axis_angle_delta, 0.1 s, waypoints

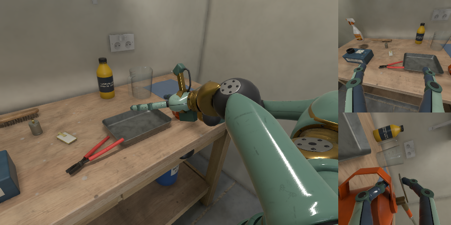R 528 61 103, 100 1 0, 0 -19 98, 16, tips 0 -12 95, 0 15 96. L 325 344 267, 91 22 -35, 19 -97 -13, 83, tips 0 50 96, 0 -49 97. Camera 56 543 447, 63 -58 -52, -65 -76 5

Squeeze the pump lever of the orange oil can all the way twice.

right position: 0.1 -0.1 0.3; rotation: 0.44 0.60 -0.67 0.1; gripper: 1.7; thumb: 0.0 -0.1 0.0; index: 0.0 -0.1 0.0
left position: 4.6 1.1 -3.2; rotation: -0.42 0.22 0.88 10.9
